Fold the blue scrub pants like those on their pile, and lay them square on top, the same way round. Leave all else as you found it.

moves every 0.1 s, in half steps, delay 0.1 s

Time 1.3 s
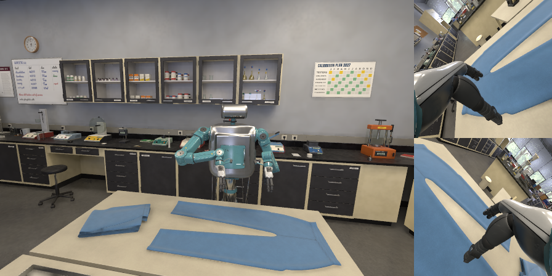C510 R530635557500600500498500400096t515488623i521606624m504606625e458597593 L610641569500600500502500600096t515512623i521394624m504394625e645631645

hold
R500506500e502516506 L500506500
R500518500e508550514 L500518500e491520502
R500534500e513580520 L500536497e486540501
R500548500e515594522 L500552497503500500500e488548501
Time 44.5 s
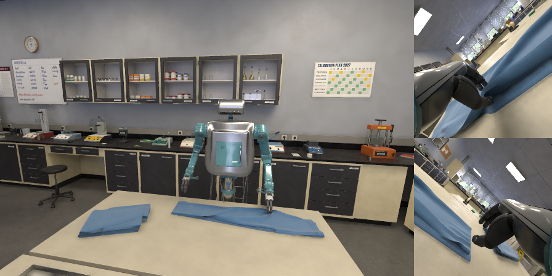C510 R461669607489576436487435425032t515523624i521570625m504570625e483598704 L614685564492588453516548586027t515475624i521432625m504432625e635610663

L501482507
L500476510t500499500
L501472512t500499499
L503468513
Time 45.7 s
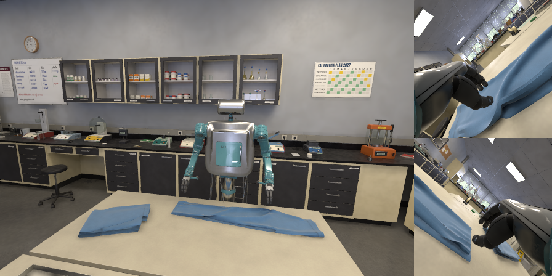C510 R461669607489576436487435425032t515523624i521570625m504570625e483598704 L616669571492588453516548586027t515474624i521432625m504432625e636600674

L500498500
hold
hold
L496500485504500499500t500506500i500494500m500494500
L491500469507500499500
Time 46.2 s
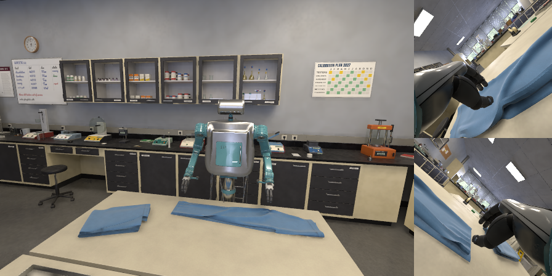C510 R461669607489576436487435425032t515523624i521570625m504570625e483598704 L615669571492588453516548586027t515474624i521432625m504432625e636601673

L487500457509500498500
L486500453510500500500
L486500450512500499500
L485502448513500497500
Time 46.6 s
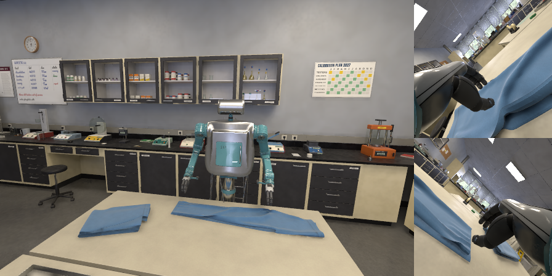C510 R461669607489576436487435425032t515523624i521570625m504570625e483598704 L613669562492591459516542589038t515480624i521426625m504426625e633608667

L483502447513500497500
L482502445513500497500
L482504445515500496500
L482506445516500498500e488536436
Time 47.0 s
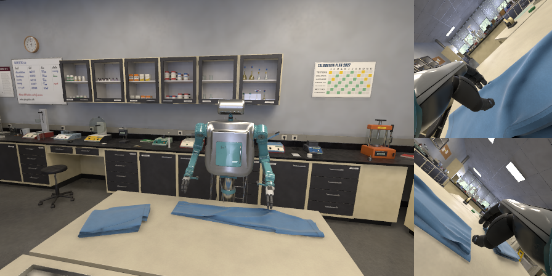C510 R461669607489576436487435425032t515523624i521570625m504570625e483598704 L609670551495595468517532593039t515480624i521426625m504426625e627617656

L483508447516500498500e504530431
L485508448516500498500e511524430
L486508453516498498500e505522432
L487510457516500498500e495518435
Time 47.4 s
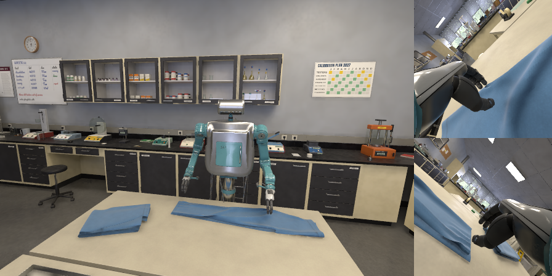C510 R461669607489576436487435425032t515523624i521570625m504570625e483598704 L606671542496597478518522596039t515480624i521426625m504426625e628621645

L486510460516500498500e490516439
L487512464516500498500
L491514469516500495500
L491514476515500496500
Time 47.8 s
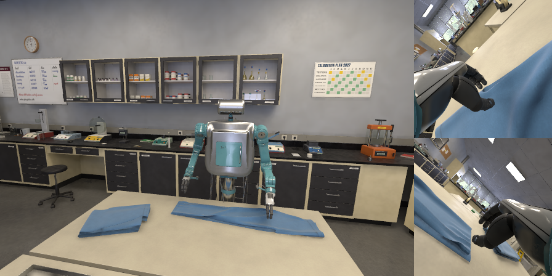C510 R461669607489576436487435425032t515523624i521570625m504570625e483598704 L603674533498600491517509598039t515480624i521426625m504426625e626625629

L491514482513500497500
L492514486510500500500e505500468
L494518489e513498477
L498524491e510496484
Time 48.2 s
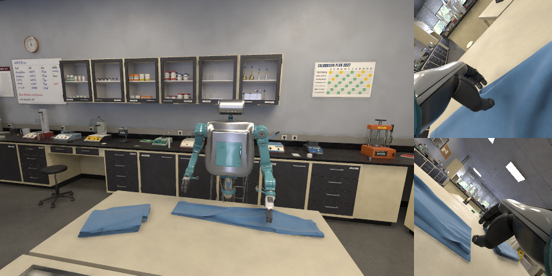C510 R461669607489576436487435425032t515523624i521570625m504570625e483598704 L602677530500600500518500598039t515480624i521426625m504426625e626626622

L497526492500500500500e501498489
L496526495
L498528497
L498526497
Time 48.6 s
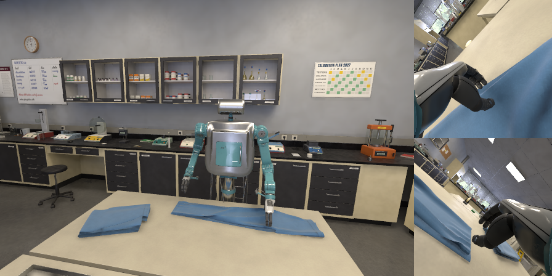C510 R461669607489576436487435425032t515523624i521570625m504570625e483598704 L601683528500600500518500598039t515480624i521426625m504426625e626626621

L499524498
L499520498
L500512500
hold
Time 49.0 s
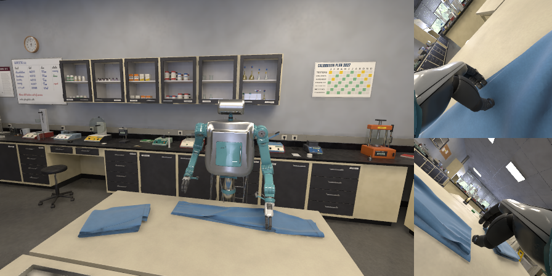C510 R461669607489576436487435425032t515523624i521570625m504570625e483598704 L601687528500600500518500598039t515480624i521426625m504426625e625626620

hold
L500502503t500495500i500505500m500505500
L501502504
L501502504i500505500m500505500
L501502504t500496500i500505500m500505500
